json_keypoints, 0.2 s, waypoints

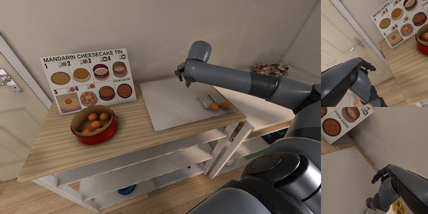R 573 -423 161, 3 -26 -96, 99 -15 7, 26, tips 17 17 124, 26 76 125, 6 44 75, -13 40 67. L 562 381 154, 0 0 -100, -100 0 0, 66, tips 17 11 123, 28 -100 125, 6 -44 75, -13 -40 67. Base. Head -28 43. Camera 123 -39 516, 65 -34 -68, -47 -88 0
{"right": {"points": [569.9, -391.7, 276.3, 550.6, -419.7, 159.0, 595.8, -426.5, 162.1], "thumb": [17.0, 17.3, 123.6], "index": [26.1, 75.6, 125.1], "middle": [5.6, 43.7, 74.5], "ring": [-13.1, 40.5, 66.7]}, "left": {"points": [561.9, 380.7, 273.5, 519.1, 380.7, 153.4, 605.3, 380.7, 153.6], "thumb": [17.3, 10.9, 122.6], "index": [28.4, -99.8, 125.5], "middle": [5.6, -43.9, 75.2], "ring": [-13.1, -40.4, 66.7]}, "base": [0.0, 0.0, 0.000], "head": [-0.489, 0.749]}

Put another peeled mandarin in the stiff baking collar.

{"right": {"points": [556.7, -420.5, 269.1, 532.7, -451.5, 153.4, 576.2, -464.7, 156.9], "thumb": [17.1, 17.6, 123.6], "index": [25.9, 75.3, 125.1], "middle": [5.6, 43.5, 74.5], "ring": [-13.3, 40.4, 66.2]}, "left": {"points": [562.1, 380.7, 273.4, 519.0, 380.9, 153.3, 605.7, 380.9, 153.5], "thumb": [17.6, 10.5, 122.7], "index": [29.2, -103.5, 124.1], "middle": [5.6, -43.5, 75.4], "ring": [-12.9, -40.4, 66.6]}, "head": [-0.488, 0.750]}
